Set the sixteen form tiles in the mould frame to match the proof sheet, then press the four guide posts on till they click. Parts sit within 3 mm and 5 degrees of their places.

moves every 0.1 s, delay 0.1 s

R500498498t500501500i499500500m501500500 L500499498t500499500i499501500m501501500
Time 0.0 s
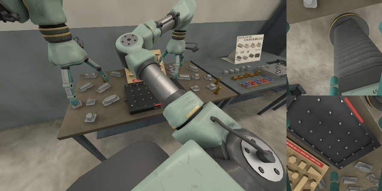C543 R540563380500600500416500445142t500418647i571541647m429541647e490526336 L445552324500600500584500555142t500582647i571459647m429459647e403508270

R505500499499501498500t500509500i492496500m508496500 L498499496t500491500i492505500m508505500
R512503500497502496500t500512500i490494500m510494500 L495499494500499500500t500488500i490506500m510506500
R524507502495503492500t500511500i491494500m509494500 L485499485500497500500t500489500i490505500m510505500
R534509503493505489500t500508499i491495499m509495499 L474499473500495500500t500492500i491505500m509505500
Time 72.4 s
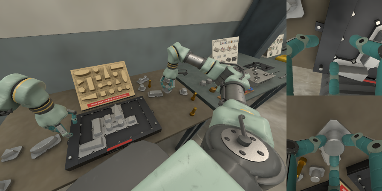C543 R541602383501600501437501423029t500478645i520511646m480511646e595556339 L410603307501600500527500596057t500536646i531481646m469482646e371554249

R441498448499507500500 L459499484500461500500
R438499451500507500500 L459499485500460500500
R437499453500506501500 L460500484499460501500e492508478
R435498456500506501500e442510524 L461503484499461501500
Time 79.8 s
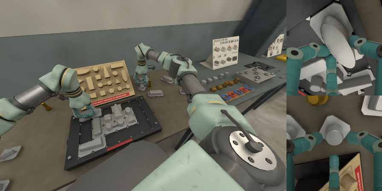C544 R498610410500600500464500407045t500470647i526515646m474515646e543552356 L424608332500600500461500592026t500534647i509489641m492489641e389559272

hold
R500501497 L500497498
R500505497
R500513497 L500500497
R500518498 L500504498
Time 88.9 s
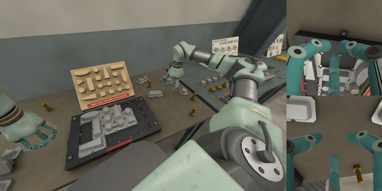C543 R551602387500600499593500462045t500470646i527515646m474515647e599546336 L402596293500600500411500546018t500518646i514492646m486492646e365557236

hold
R501499499
L500500499t500506500i505497500m495497500
L498503498498499499500t500514500i512493500m487493500
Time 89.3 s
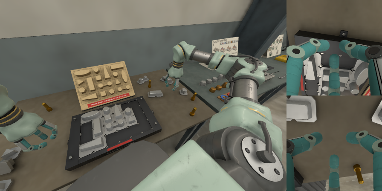C543 R551602387500600499593499462045t500470646i527515646m474515647e599546336 L402596293500600500411500546020t500518647i516491647m485491647e365557236

R499498498 L493510497495497499500t500519500i516490500m483490500
L480520495489491497500i513492500
L465527494483485497500
L447526491478476497500m497498500e500491502
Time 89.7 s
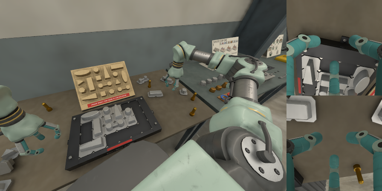C543 R551602387500600499593499462045t500470646i527515646m474515647e599546336 L398601292503600492409506540056t500537647i531482647m469482647e365558236

L436519488475471499500e501479506
Re498501502 L431510486474469502500e505471515
L433504486475471504500
L441500488477475506500
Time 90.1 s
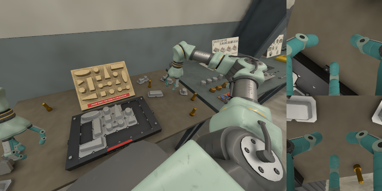C543 R551602387500600499593499462045t500470646i527515646m474515647e600546336 L376608288512592463401514503059t500538647i532481647m467481647e366553237

L449500490479480507500
L460499492482485506500
L473498495487490505500
L485498496493494503500
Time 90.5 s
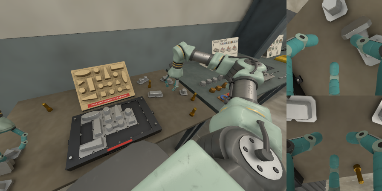C543 R551603387500600499593499462045t500470646i527515646m474515647e600546336 L358609284518581445403505475059t500538647i532481647m467481647e371547249

L494500498
L498504497
L501508498
L501510498
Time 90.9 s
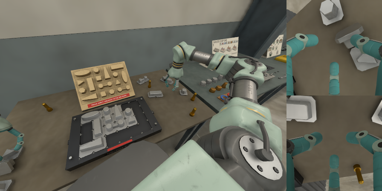C543 R551603387500600499593499462045t500470646i527515646m474515647e600546336 L355609283519579442404502472059t500538647i532481647m467481647e374547255

L501508499
L501505499
hold
hold
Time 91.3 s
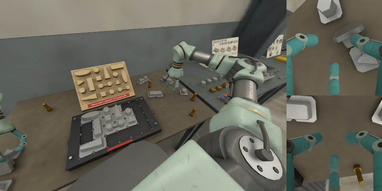C543 R551603387500600499593499462045t500470646i527515646m474515647e600546336 L355612284519579442404502472059t500538647i532481647m467481647e374550255

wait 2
L500499497
L499499496
L499500496
hold
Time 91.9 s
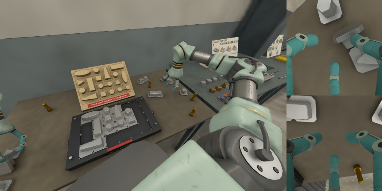C543 R551603387500600499593499462045t500470646i527515646m474515647e600546336 L355612283519579442404502472059t500538647i532481647m467481647e374550255

hold
hold
Lt500511500i491505500m509505500
Lt500525500i492505502m509505502
Lt500522500i492505502m509505502
